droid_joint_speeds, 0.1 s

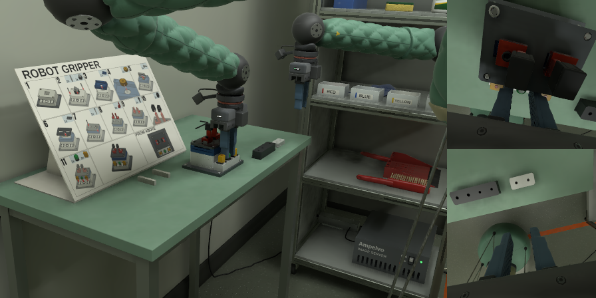R joints 61 37 -76 117 -113 96 53, 633 -64 941, 0 0 -100, 39 -92 0, 26. L joints 77 51 -106 117 69 -71 95, 621 206 846, 0 0 -100, 40 -92 0, 23. Torso joints 777. Base. Camera -243 906 1224, 74 -59 -32, -61 -79 4

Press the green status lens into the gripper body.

[0.00, 0.00, 0.00, 0.00, 0.00, 0.00, 0.00, 0.77, 0.00, 0.00, 0.00, 0.00, 0.00, 0.00, 0.00, 0.75, 0.000, 0.000, 0.000, 0.00]
